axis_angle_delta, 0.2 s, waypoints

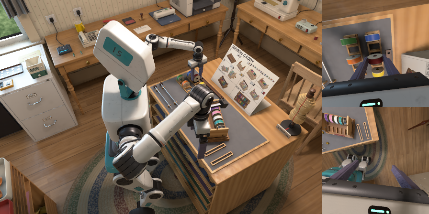R 326 -295 416, 0 0 -100, 0 -100 0, 128. L 503 463 68, 0 0 -100, 93 37 1, 55. Base. Camera 174 -797 1212, 3 66 -75, 99 -11 -6

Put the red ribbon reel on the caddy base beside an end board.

right position: 0.0 0.0 0.0
left position: -0.2 -2.5 4.7; rotation: 0.01 0.13 -0.99 2.1; gripper: 4.4
base: 0.0 0.0 0.0
